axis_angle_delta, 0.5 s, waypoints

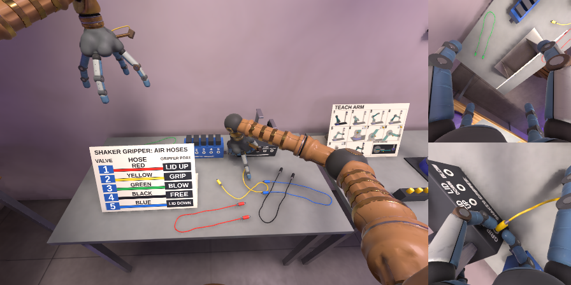R 786 -192 49, 23 -30 -93, 1 95 -30, 21, tips 0 -21 163, 146 0 158, 0 20 163, -149 1 154. L 766 336 476, 0 0 -100, 0 -100 0, 195, tips 0 110 179, 110 0 179, 0 -110 179, -110 0 179. Base. Camera 121 -2 782, 72 -3 -70, -4 -100 0

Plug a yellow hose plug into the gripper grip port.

right position: -1.0 -0.1 -0.5; rotation: -0.18 -0.84 0.52 2.6; gripper: 2.1; thumb: 0.0 0.0 0.0; index: 0.0 0.0 -0.1; middle: 0.0 0.0 0.0; ring: 1.2 0.1 1.0
left position: 0.0 -0.1 0.1; rotation: 0.49 -0.87 0.06 0.1
base: 0.0 0.0 0.0
